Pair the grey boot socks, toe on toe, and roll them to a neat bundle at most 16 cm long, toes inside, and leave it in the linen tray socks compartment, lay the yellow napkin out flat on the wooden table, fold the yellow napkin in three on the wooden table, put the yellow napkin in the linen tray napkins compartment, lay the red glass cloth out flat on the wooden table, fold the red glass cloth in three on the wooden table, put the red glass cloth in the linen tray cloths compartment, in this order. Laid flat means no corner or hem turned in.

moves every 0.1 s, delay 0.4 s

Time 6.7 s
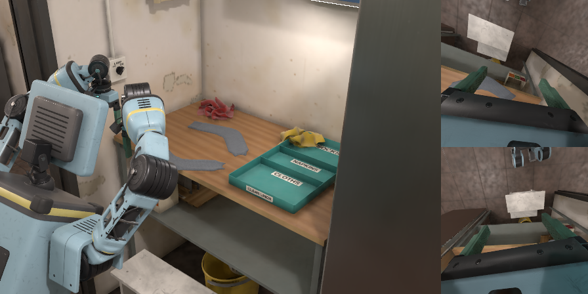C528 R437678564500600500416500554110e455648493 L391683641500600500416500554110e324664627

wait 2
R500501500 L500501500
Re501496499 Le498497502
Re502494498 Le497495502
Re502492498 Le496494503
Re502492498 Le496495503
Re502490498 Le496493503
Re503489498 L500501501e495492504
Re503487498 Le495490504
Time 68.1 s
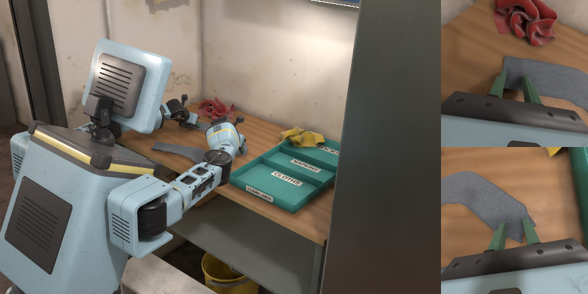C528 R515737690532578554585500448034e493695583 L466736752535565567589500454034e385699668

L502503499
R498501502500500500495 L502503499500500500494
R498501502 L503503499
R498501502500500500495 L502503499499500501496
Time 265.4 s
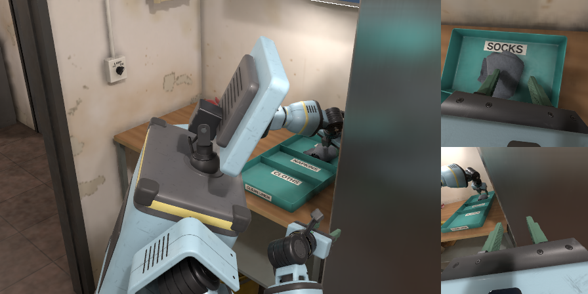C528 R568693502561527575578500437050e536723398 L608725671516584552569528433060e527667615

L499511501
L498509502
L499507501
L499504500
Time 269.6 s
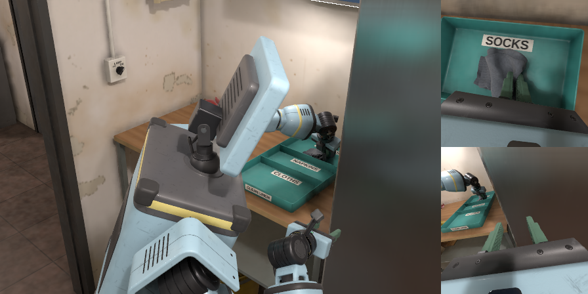C528 R568693502561527575578500437050e536723398 L605731673521586547570520432009e523670618

L496492503490500490500
L495493504490500490500
L494493505490500490500
L493494506490500490500
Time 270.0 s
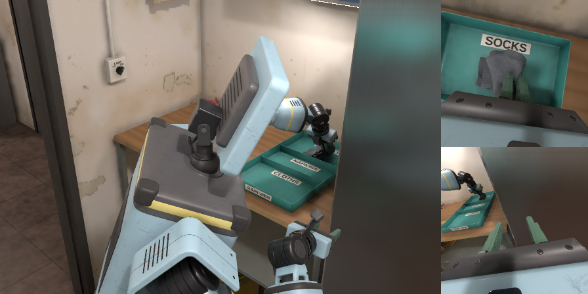C528 R568693502561527575578500437050e536723398 L604727674533588535572501430009e517669623

L492497507489500490500
L493499507490500489500
L493500507490500490500
L492500507491500491500
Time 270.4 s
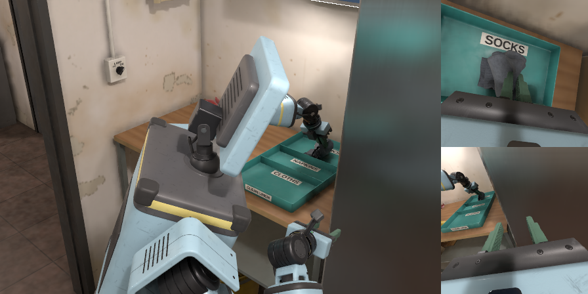C528 R568693502561527575578500437050e536723398 L602724676545586524571482432008e509669627

L492501507492500491500
L494501506494500493500
L496501504495500495500
hold
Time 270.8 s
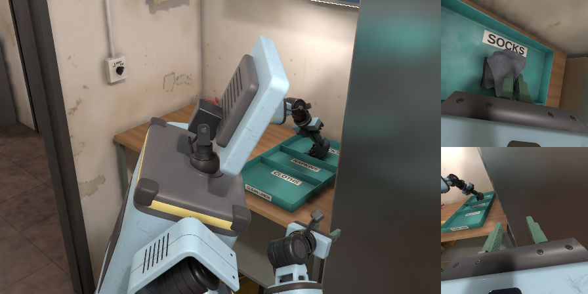C528 R568693502561527575578500437050e536723398 L598723679559580509566459437008e504671629

hold
L500500500
hold
hold
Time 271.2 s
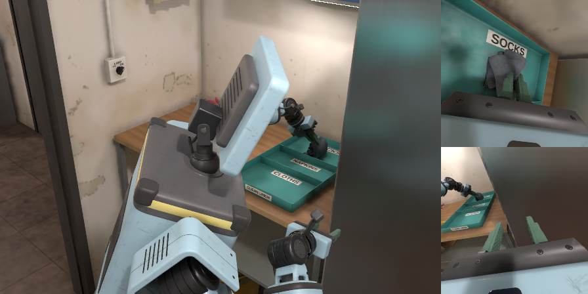C528 R568693502561527575578500437050e536723398 L596723681566575503561448441008e501673630

hold
L498500501499501500500
L496501503
L494502505498501499500
L493502506497501499500
L491503507497501499500
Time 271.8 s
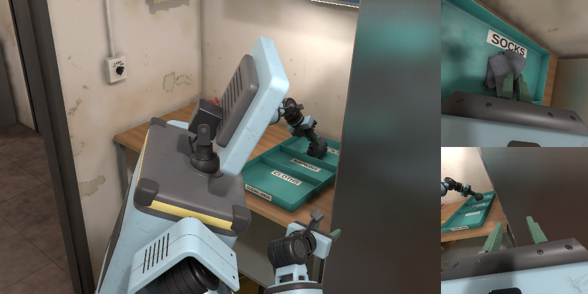C528 R568693502561527575578500437050e536723398 L596723681566575503561448441008e501673630

L491504508497501499500
L490505510498501501500
L491505509498501502500
L493504507499501502500
